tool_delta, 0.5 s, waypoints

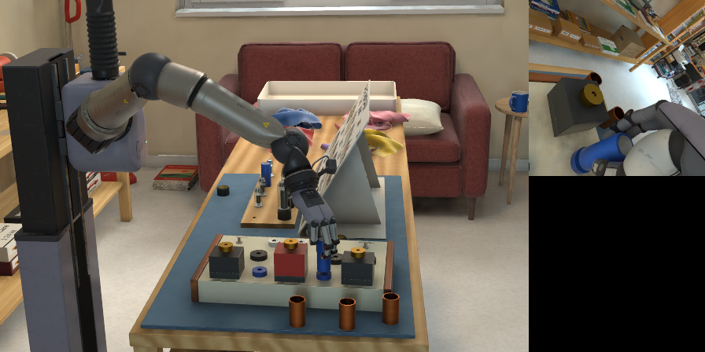R 90 611 1401, 3 100 1, 39 -1 -92, 18, tips 13 25 104, 20 55 105, 6 55 104, -9 36 47. Base. Camera 718, -1 31 95, 100 3 0

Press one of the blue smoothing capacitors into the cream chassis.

R499497517500500500485t504527489i498487495m499487495r500500500 B500500500
